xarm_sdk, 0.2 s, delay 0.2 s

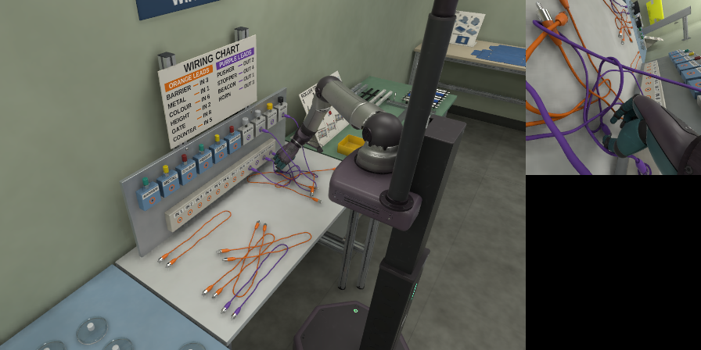R 578 -234 29, 47 5 -88, -9 100 0, 14, tips 16 26 124, 15 67 125, 6 44 74, -10 40 67, -21 39 59. Base. Camera -253 1022 1055, 49 -66 -58, -80 -59 0
arm.set_servo_cartesian([577.7, -233.6, 29.4, 179.9, 28.2, -174.6])
arm.set_gripper_position(124)
arm.move_thumb(15.7, 26.3, 124.2)
arm.move_index(15.0, 66.9, 125.2)
arm.move_middle(6.2, 43.7, 74.0)
arm.move_ring(-10.1, 40.2, 66.6)
arm.move_little(-21.3, 39.5, 59.2)
base.move(0.0, 0.0, 0.0)

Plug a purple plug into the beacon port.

arm.set_servo_cartesian([577.5, -234.9, 24.2, 176.9, 33.1, -175.6])
arm.set_gripper_position(86)
arm.move_thumb(14.5, 26.9, 124.2)
arm.move_index(15.0, 65.9, 125.2)
arm.move_middle(6.2, 43.7, 75.0)
arm.move_ring(-10.1, 40.2, 65.6)
arm.move_little(-21.6, 39.6, 58.4)
base.move(0.2, 0.0, 0.0)
